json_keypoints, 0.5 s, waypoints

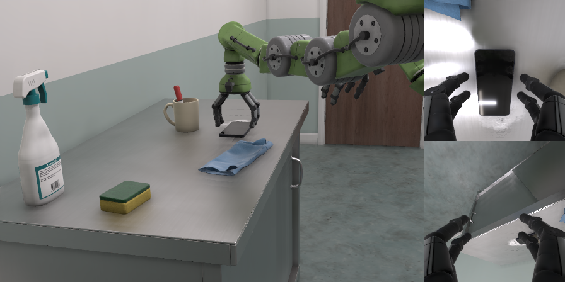R 525 -97 113, 40 7 -91, -18 98 0, 90, tips 18 -53 147, 18 53 147, -18 53 147, -18 -53 147. L 718 144 32, 1 0 -100, 72 69 1, 90, tips 19 53 147, 18 -53 147, -18 -53 146, -18 52 147. Camera -566 916 400, 85 -45 -27, -48 -88 -4
{"right": {"points": [476.7, -105.7, 223.1, 534.4, -151.6, 113.6, 515.0, -43.3, 113.3], "thumb": [18.2, -53.2, 146.9], "index": [18.4, 52.8, 146.7], "middle": [-18.4, 53.0, 146.6], "ring": [-18.4, -52.7, 146.5]}, "left": {"points": [716.9, 143.9, 152.0, 757.3, 181.8, 32.3, 678.5, 105.7, 31.8], "thumb": [18.9, 52.5, 146.7], "index": [18.4, -53.1, 146.8], "middle": [-18.4, -52.9, 146.1], "ring": [-18.4, 52.3, 146.9]}}

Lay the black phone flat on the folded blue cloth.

{"right": {"thumb": [18.2, -53.7, 146.9], "index": [18.4, 52.7, 146.8], "middle": [-18.4, 52.7, 146.8], "ring": [-18.4, -52.8, 146.6]}, "left": {"points": [715.3, 144.5, 152.0, 755.5, 182.4, 32.4, 677.1, 106.6, 31.7], "thumb": [18.8, 52.7, 146.6], "index": [18.4, -52.9, 146.8], "ring": [-18.4, 52.0, 147.0]}}
